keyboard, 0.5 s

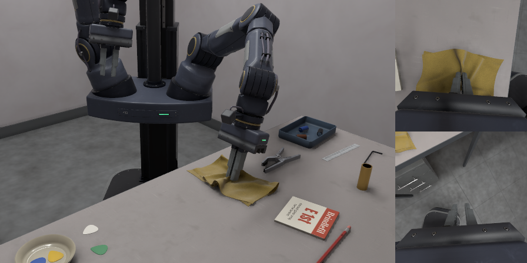R -236 330 1079, -7 95 -32, -95 -16 -28, 18. L 98 502 838, -21 95 -21, -70 0 71, 3. Camera 1278, 1 42 91, 100 -3 0

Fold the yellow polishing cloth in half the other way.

L> r2 x3
